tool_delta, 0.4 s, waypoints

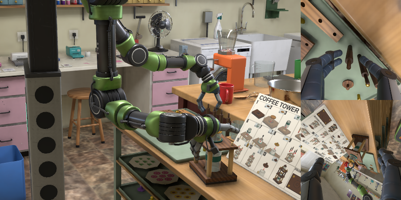R 214 499 1282, 39 62 68, -84 55 -3, 126, tips 0 -75 146, 12 74 147, -12 74 147. L 300 628 2055, 0 100 -1, 92 0 -40, 41, tips 0 30 145, 12 -28 147, -12 -28 147. Base. Camera 725, 1 27 96, 100 -2 0

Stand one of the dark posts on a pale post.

R500500500 L501500500500500500489t500496500i500504500m500506500
